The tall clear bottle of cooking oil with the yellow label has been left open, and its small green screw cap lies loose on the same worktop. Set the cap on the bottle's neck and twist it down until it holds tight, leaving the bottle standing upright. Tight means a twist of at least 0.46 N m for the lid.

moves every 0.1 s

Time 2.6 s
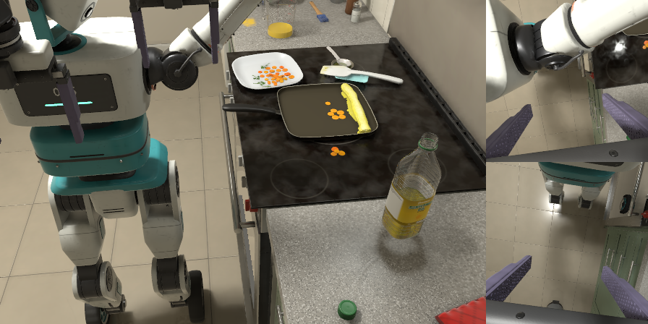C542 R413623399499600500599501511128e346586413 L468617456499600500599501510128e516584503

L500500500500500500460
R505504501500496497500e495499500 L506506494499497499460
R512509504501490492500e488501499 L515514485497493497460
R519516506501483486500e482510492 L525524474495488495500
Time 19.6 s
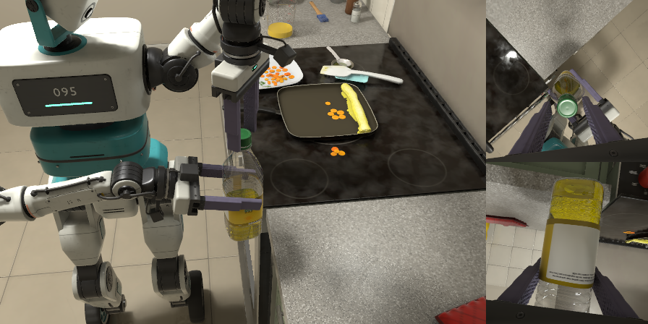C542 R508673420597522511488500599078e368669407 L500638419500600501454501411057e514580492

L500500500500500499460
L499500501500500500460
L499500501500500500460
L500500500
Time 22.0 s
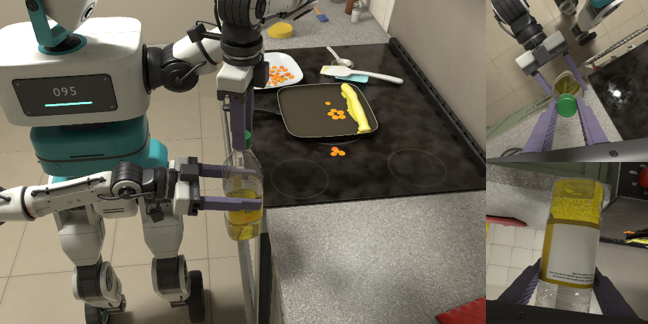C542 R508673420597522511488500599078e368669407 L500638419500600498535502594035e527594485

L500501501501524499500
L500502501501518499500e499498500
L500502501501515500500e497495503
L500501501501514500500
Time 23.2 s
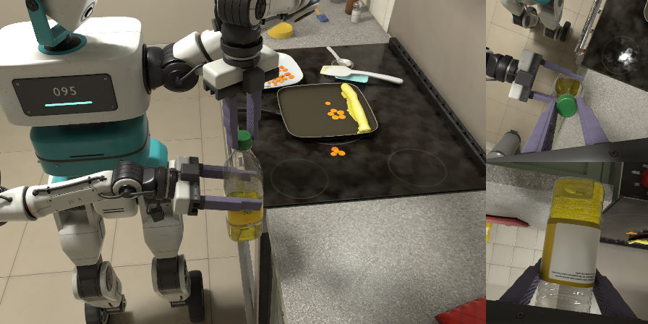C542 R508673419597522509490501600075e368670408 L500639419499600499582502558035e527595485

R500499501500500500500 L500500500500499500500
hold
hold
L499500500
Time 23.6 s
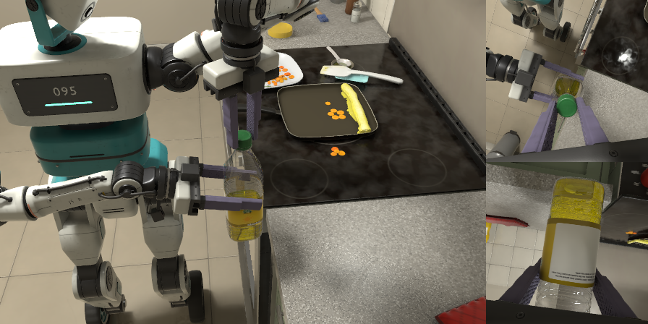C542 R508673420597522510490501599076e368670408 L500639419499600499581502558035e527595485

hold
L500499500499499500521
hold
R500500500 L500500500
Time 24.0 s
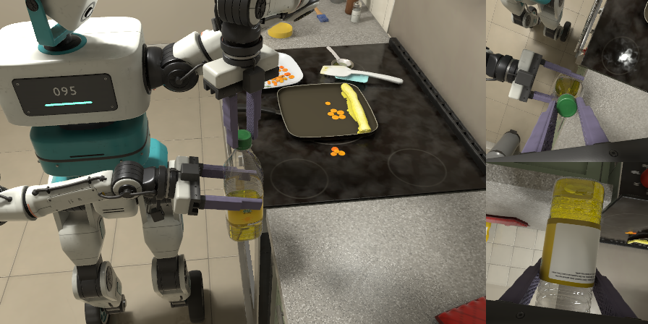C542 R508673420597522510489501599076e368670408 L500639419499600498581502559036e527595485

L500500500500500500500
hold
hold
L499500500499497499500
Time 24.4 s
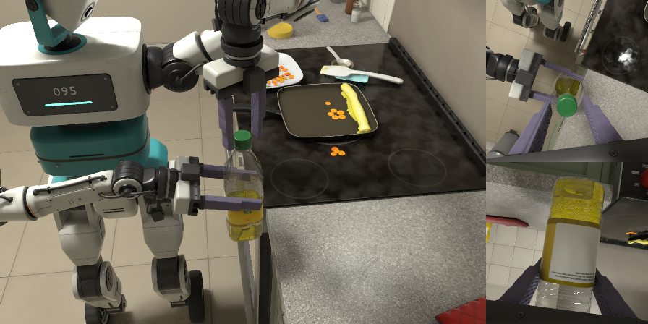C542 R508673420597522510490501599076e368670408 L500639419499600498581502559056e527595485

L499500500498489496500
L500500500496481493500e496494503
L500500500495476492500
L501499500493475492500
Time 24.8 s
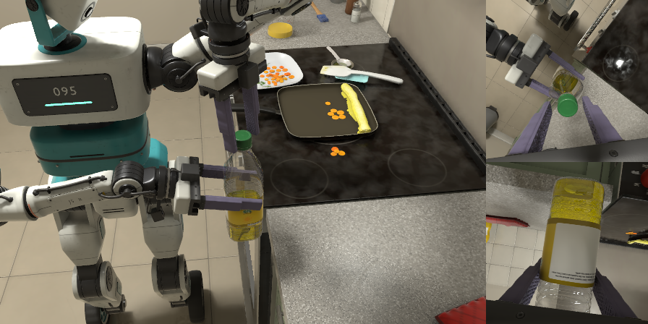C542 R508673420597522510490501599076e368670408 L500639418511599493559499581056e525592487

L500499500493478493500
L500499500495484495500
L500500500497492498500
hold
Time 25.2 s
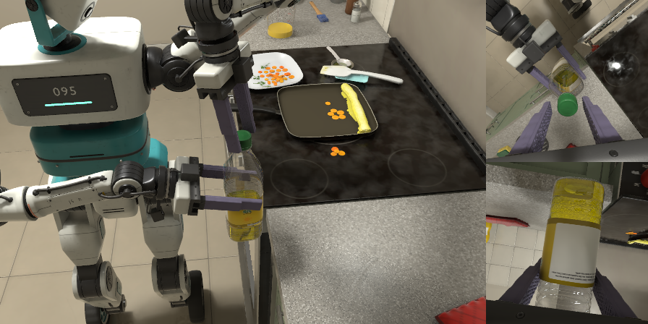C542 R508673420597522510490501599076e368670408 L500639418519598490542502591056e523589489

R500499500 L500500501500500500500
hold
L499499500500500500460
L500500500500500500460
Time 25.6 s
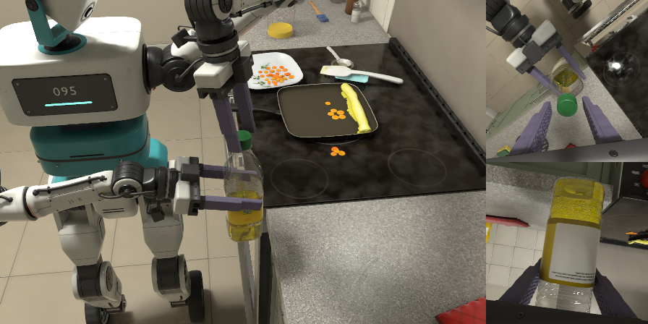C542 R508673420597522510490501599076e368670408 L500638419519598490542501591056e523589489

L500500500500500500460
L500500500500500500460
L499500500500500500464
hold
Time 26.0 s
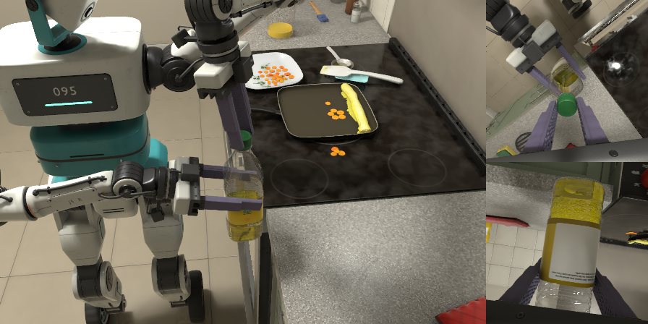C542 R508673419597522510490501599076e368670408 L500638419519598490542501591035e523588489

hold
hold
hold
hold
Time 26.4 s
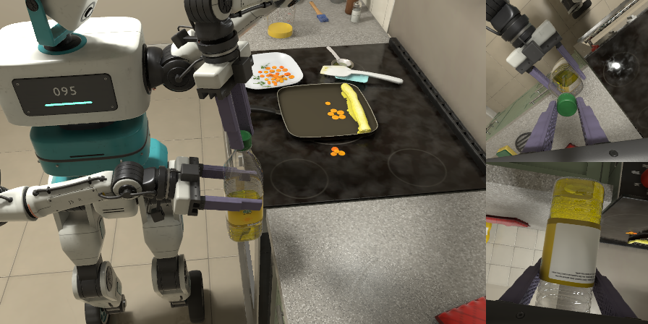C542 R508673420597522510490501599076e368670408 L500638419519598490542501591035e523588489

R500499500500500500540
R500499500500500500540
R500499500500500500540
R500499500500500500540
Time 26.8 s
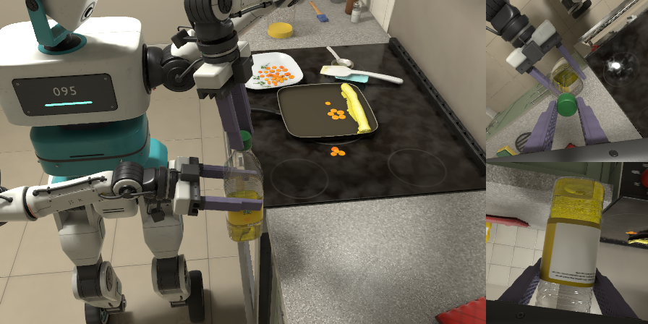C542 R508672420597521510490501599088e368670408 L500639419519598490542501591035e523588489

R500499500500500500540
R499502500500500501529
R499501500 L500498500500500500500
hold
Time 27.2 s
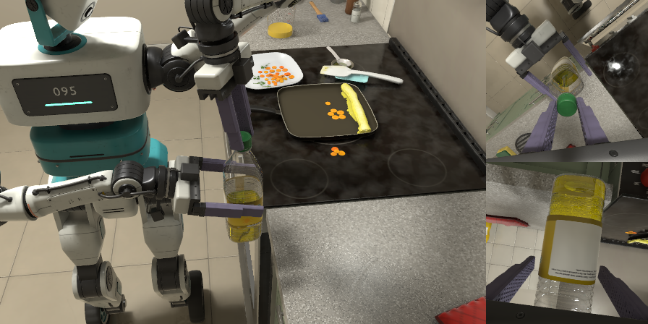C542 R508672420597522510490501599116e368670408 L500639418519598490542501591035e523589489

L500498500
hold
R497500500 L501498500
R489498499 L508498501
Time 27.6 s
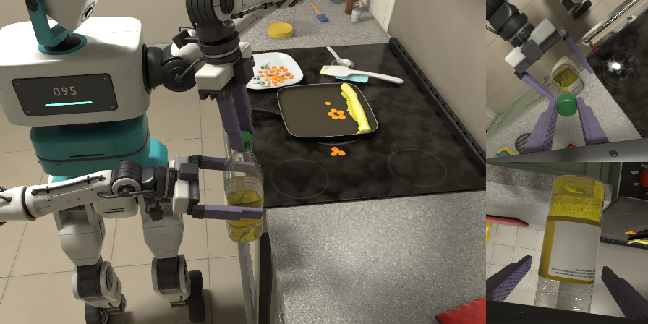C542 R507672420597522510490501599128e368670408 L501639418519598490542501591035e523589489

R479495497 L519498502
R468493497 L534499503e505509513
R463492497 L546499503e499503520
R467493498 L551497503e498501519
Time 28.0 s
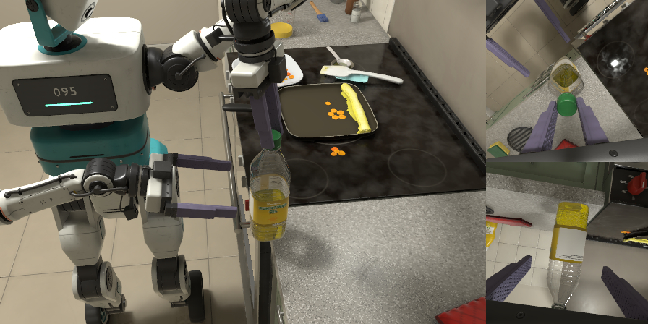C542 R493669418597522509490501600128e356672405 L517639420518598490542502591035e525593494

R475494499 L552497503e500503513
R484496499 L553498503e499501510
R490498499 L553498503e501503506
L553497504
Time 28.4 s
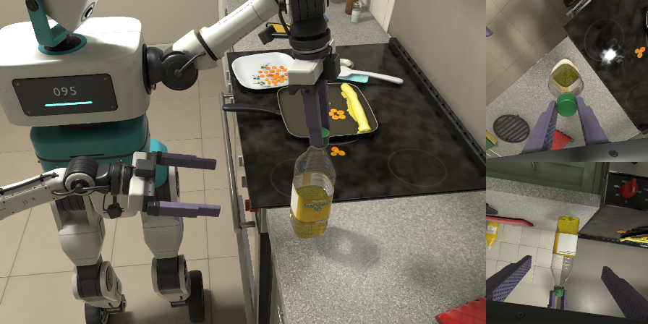C542 R486668417597522510490501599128e348672403 L540639421518598490542502591035e526595499

L552498504
R500500500 L552498503
L551498503
L551498503
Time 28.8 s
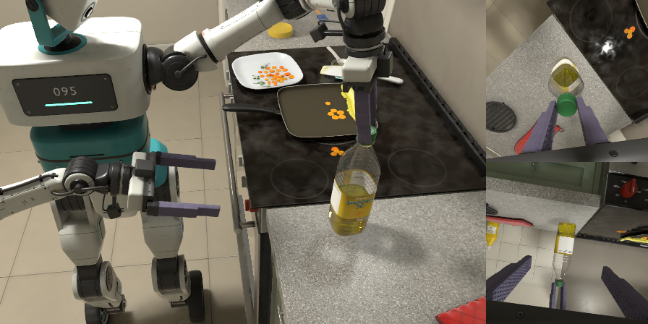C542 R486668417597522510490501599128e348671403 L563639423518598490542502591035e529599497

L552498503
L553497502
L550497502
L541499501
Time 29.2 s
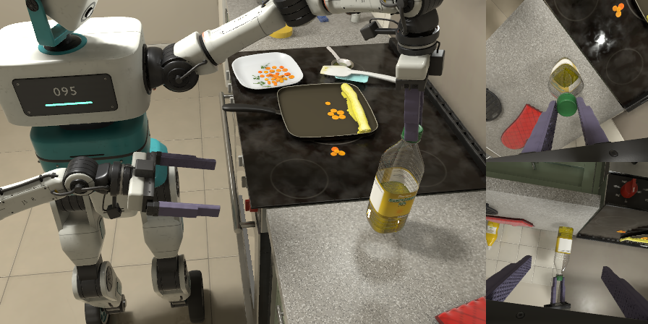C542 R486668417597522510490501599128e348671403 L586639425517598490542502591035e529598487

L531502500
L519505499
L509508499
L503507500
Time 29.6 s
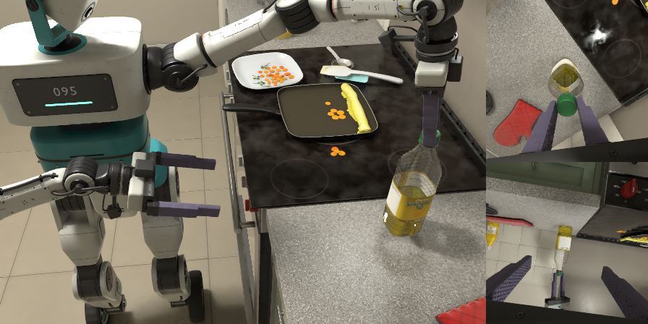C542 R486668417597522510490501599128e348671403 L593643425519598490542501591035e530600482

L500505500
L499503500
L499501500
hold
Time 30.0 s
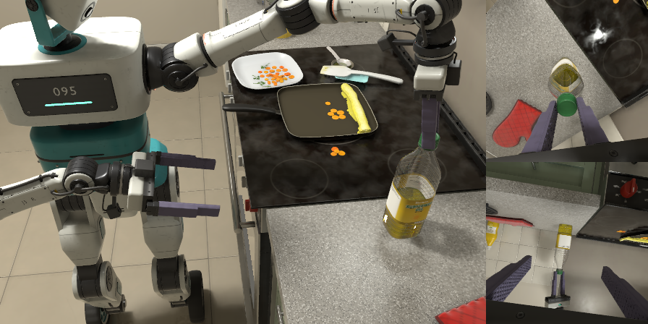C542 R486668417597522510490501599128e348671403 L593644425519598490542501591035e531601483

hold
L500501500500500500527
hold
hold
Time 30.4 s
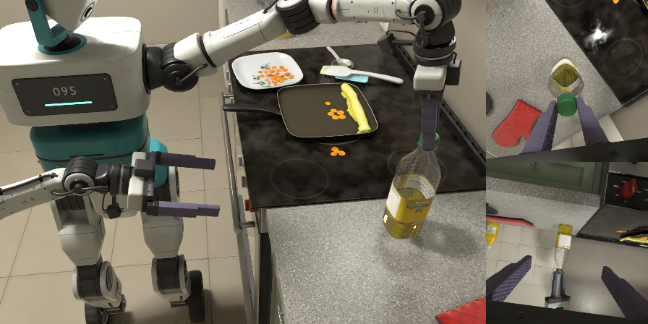C542 R486668417597522510490501599128e348671403 L593644425519598490542501591035e531601483

hold
hold
hold
L499497500
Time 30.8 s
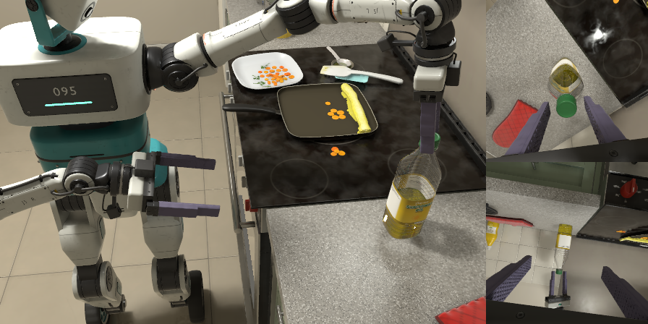C542 R486668417597522510490501599128e348671403 L593644425519598490542501591062e531601483

L497487501
L494477503
L485471507
L477470511
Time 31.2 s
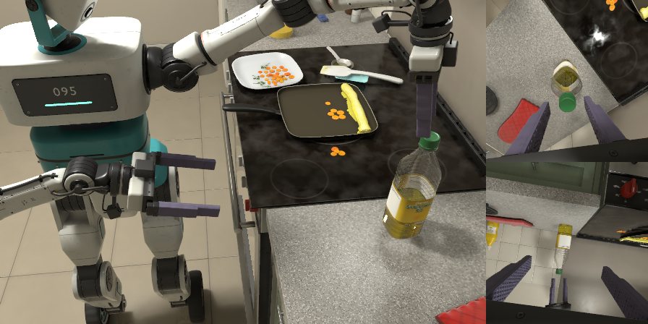C542 R486668417597522510490500599128e348671403 L588634427519598490542501591062e529597484

L469479515
L465489516
L472495513
L481498509
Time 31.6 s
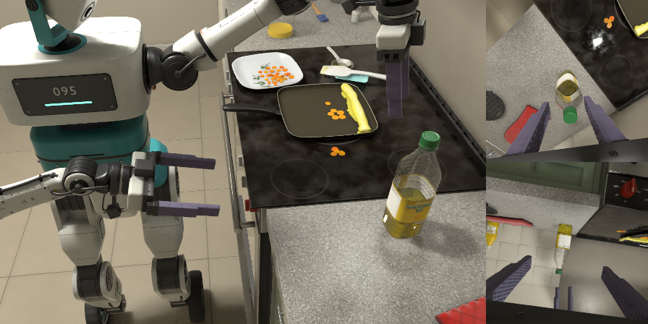C542 R486668417597522510490501599128e348671403 L576629433520597489542501591062e527596496

L491500504
L497501501
hold
hold
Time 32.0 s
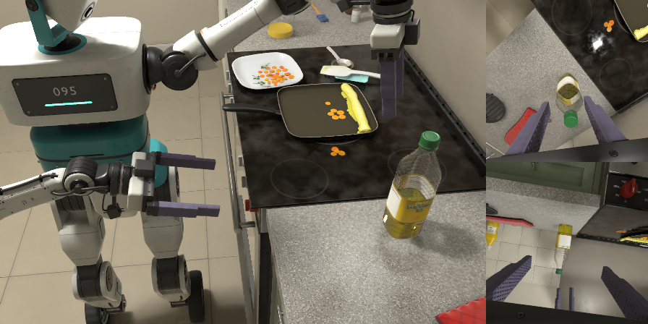C542 R486668417597522510490501599128e348671403 L574629434519598490542501591062e527597498

hold
hold
hold
hold
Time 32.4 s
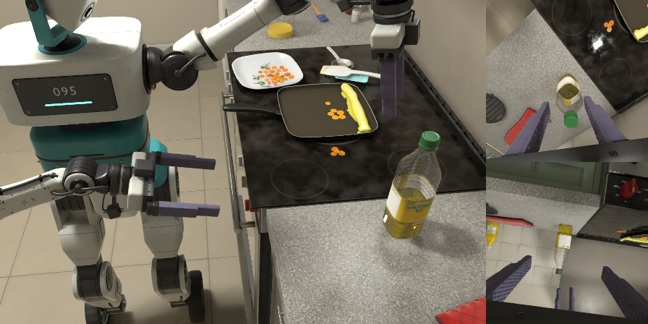C542 R486668417597522510490501599128e348671403 L574629434519598490542501591062e527597498

hold
hold
hold
hold
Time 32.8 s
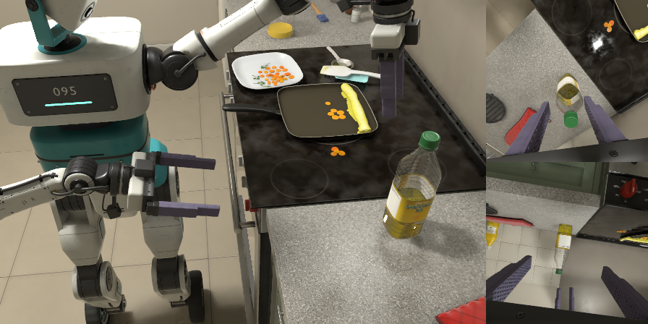C542 R486668417597522510490501599128e348671403 L574629434519598490542501591062e527597498

done
